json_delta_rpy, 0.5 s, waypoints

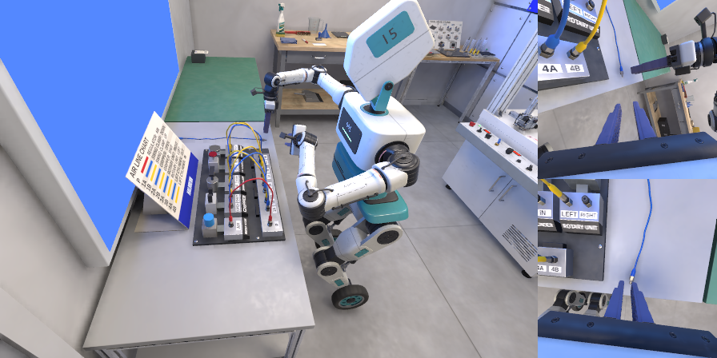R 411 -380 76, 8 7 -99, -8 -99 -7, 16. L 321 -230 106, 9 -84 -53, -12 -54 84, 27. Base. Camera 587 862 816, -13 -75 -65, -99 12 6

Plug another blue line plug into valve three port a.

{"right": {"position": {"x": -6.8, "y": -1.7, "z": -14.3}, "rotation": {"roll": -3.6, "pitch": 4.4, "yaw": -10.1}}, "left": {"position": {"x": -1.5, "y": -14.5, "z": -3.8}, "rotation": {"roll": -3.0, "pitch": 3.6, "yaw": -1.9}}}
